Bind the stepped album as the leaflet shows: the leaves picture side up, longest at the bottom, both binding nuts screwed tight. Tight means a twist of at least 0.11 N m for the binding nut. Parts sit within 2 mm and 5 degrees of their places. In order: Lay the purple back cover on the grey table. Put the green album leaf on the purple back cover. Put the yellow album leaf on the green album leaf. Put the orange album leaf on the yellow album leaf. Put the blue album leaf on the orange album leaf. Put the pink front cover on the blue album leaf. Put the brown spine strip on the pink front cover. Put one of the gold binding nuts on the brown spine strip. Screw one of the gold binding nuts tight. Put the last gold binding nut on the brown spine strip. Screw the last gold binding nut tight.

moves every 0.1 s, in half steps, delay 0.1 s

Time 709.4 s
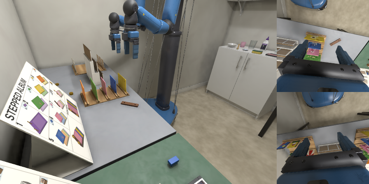C530 R456568529500600500550500413094e500520595 L490554446500600500550500413094e546519497

hold
B501501502
B504503507
B509506515
B514510522
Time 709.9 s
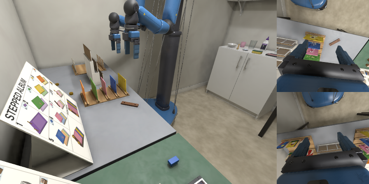C530 R456568526500600500551500414094e499520594 L491553445500600500551500414094e547519497

B518514529
B521517535
B524519541
B528521547
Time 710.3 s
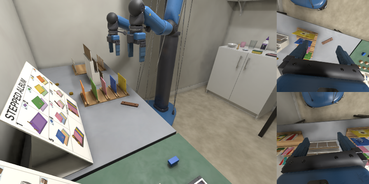C530 R456568508500600500559500419094e493520581 L499554430500600500559500419094e549519488

B530524552
B532526555
B534527558
B536529561
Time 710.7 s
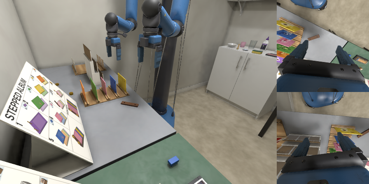C530 R460568477500600500571500430094e485520556 L515554408500600500571500430094e555519474

B537530563
B537530563
B536530563
B536529562
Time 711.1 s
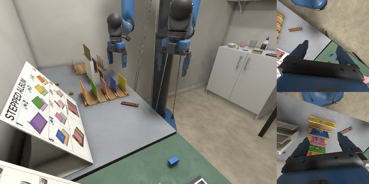C530 R472568442500600500584500445094e481520525 L539554384500600500584500445094e565519457

B535528561
B533527558
B531525554
B530523549
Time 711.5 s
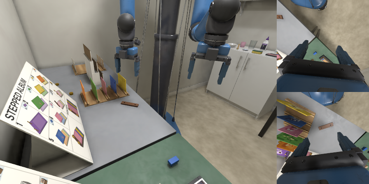C530 R489568412500600500592500461094e483520494 L566554367500600500592500461094e578519443

B527521544
B523518539
B519514533
B515511526
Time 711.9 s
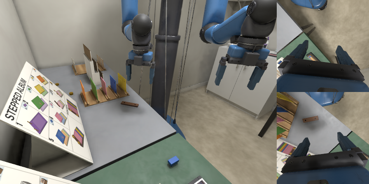C530 R504568392500600500597500474094e488520472 L586554358500600500596500474094e589519435

B511508519
B507505512
B503502505
hold
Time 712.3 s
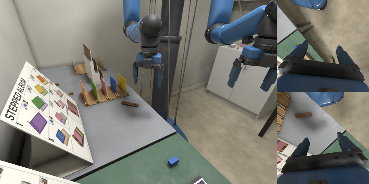C530 R511568385500600500598500479094e491520462 L595554355500600500598500479094e594519432

hold
hold
hold
hold
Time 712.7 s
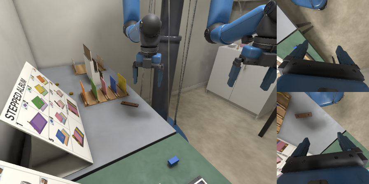C530 R511568386500600500598500479094e491520462 L594554356500600500598500479094e595519432

hold
R500508500e500508500 L500508500e500508500
R500522500e500524500 L500522500e500524500
R498536501e500538500 L499536503e500538500
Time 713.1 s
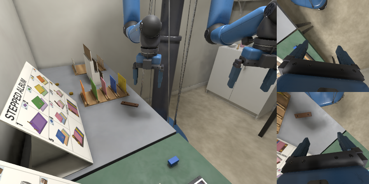C530 R511569385500600500598500479094e491521462 L594555355500600500598500479094e595520432

R500548500e501542502 L500548500e501542502
R500550500e499540503 L500550500e499542503
R500546500e501540502 L500546500e501540502
R501540502e500540500 L500540500e500540500
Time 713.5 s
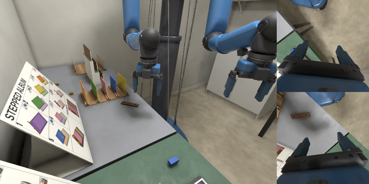C530 R511580385500600500598500479094e491529462 L594566355500600500598500479094e595529432

R501538502e500540500 L500538500e500540500
R500540500e500540500 L500538500e500540500
R500540500e500540500 L500538500e500540500
R500534500e500540500 L500534500e499540498
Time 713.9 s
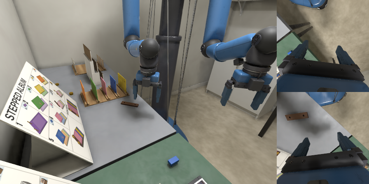C530 R511589386500600500598500479094e491538462 L594575355500600500598500479094e595538432

R500522500e499538498 L500522500e500536496
L500508500
hold
hold
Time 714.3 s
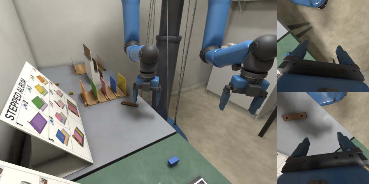C530 R511593385500600500598500479094e491546462 L594579355500600500598500479094e594545431

hold
hold
R487500506500496500500
R473500512501490502500
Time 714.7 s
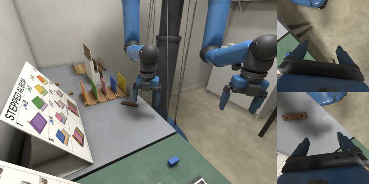C530 R511593386500600500598500479094e491545462 L594579355500600500598500479094e594544431

R452498521499486503500
R432496530499482503500
R415492536501482502500
R403488537501486502491
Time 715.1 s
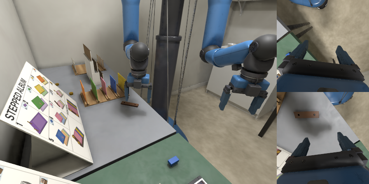C530 R498592391499600500600501491094e489545468 L594579355500600500598500479094e594544431

R397482535498496501500
R396478531498508501500
R396476527497516499500
R397474524495520498500
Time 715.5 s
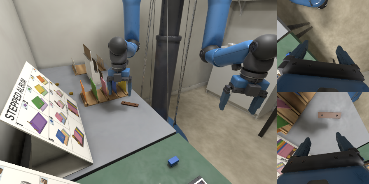C530 R476588398500600498600500491085e490545476 L594579355500600500598500479094e594544432

R394472523496524500500
R394472523494524501500
R393474526494520501500
R393478530495516502500
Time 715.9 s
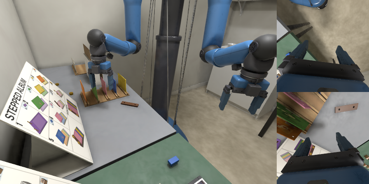C530 R453582403501600493597497475085e492545474 L594579355500600500598500479094e595544431

R394482532495512504500
R395486534496506506500
R394490536496500506500
R394496536496494506500
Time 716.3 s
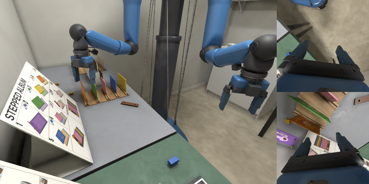C530 R430578410498599489595498468085e488545468 L594579355500600500598500479094e595544431

R393504535498488505500
R393510530498480505500
R393520521498472505500
R395528510500466504500
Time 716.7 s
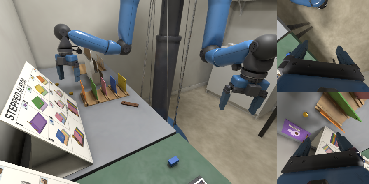C530 R407580417497599486598500480085e478545462 L594579355500600500598500479094e595544432

R399536495499458503500
R406542481496452502500
R416546469494450501500
R429546459493450499500
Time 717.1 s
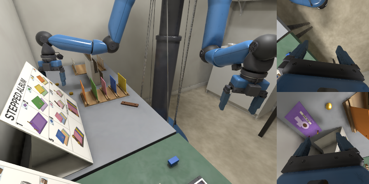C530 R386589415501599484599501513085e461540456 L594579355500600500598500479094e595544432

R446538458495454498500
R463528462495462498500
R479518472496476500500
R488510483498486501500
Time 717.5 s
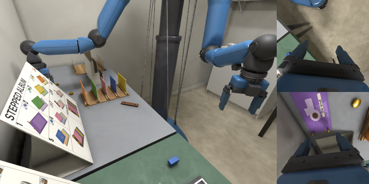C530 R375597407510598481590500544085e444531450 L594579355500600500598500479094e594544432

R495504494498494501500
R499500498
R502498499500500500500
R500498500
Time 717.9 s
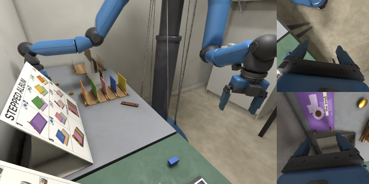C530 R374598406510598481588500547085e441529448 L594579355500600500598500479094e595544432

hold
R500500500
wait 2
R501506502
R499514503
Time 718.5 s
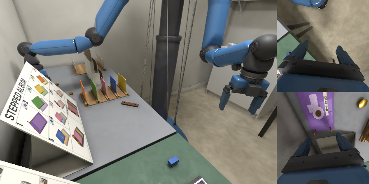C530 R374598406510598481588500547085e441529448 L594579355500600500598500479094e594544432

R499526503
R499534503
R499538503
R499536503
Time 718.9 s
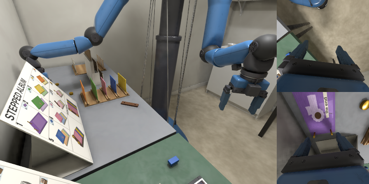C530 R374603406510598481588500547085e440528448 L594579355500600500598500479094e595544432

R501528502
R500516500
R500506500
hold
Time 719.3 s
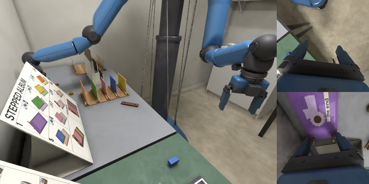C530 R374610406510598481588500547085e438527447 L594579355500600500598500479094e594544432

hold
R500500500500500500471
hold
hold
hold
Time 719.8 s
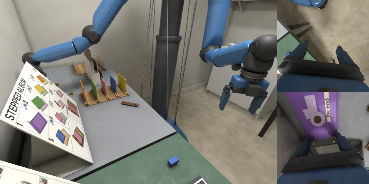C530 R374610406510598481588500547085e438526447 L594579355500600500598500479094e595544432

hold
hold
hold
hold
R501490502
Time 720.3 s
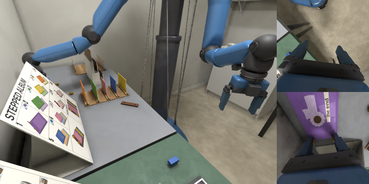C530 R374610406510598481588500547069e438526447 L594579355500600500598500479094e594544432

R502482504500502500500
R506472513505508498500
R509462525508514494500
R513456540511526491500
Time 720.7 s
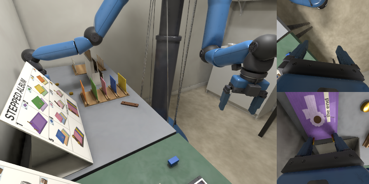C530 R375605408511598483590498544069e440528448 L594579355500600500598500479094e594544432

R517450549517540488500
R519448553516550486500
R516448550511558486500
R510450542508562488500
